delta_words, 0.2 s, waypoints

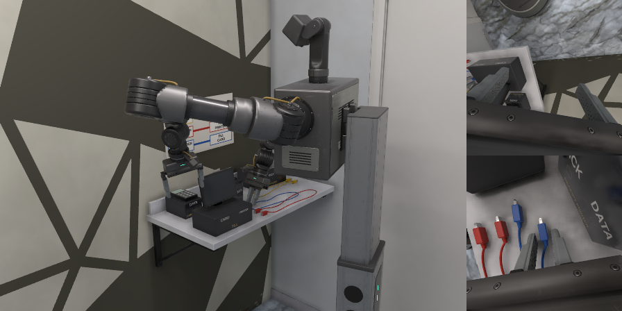R 64 758 1920, -32 91 -28, -68 -1 74, 24. L -178 518 1446, 7 97 23, -91 15 -39, 110. Base. Camera 784, -1 27 96, 100 3 0

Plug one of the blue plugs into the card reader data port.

R right 3 up 14 tipaway 6 tipright 2 L right 0 B500500500
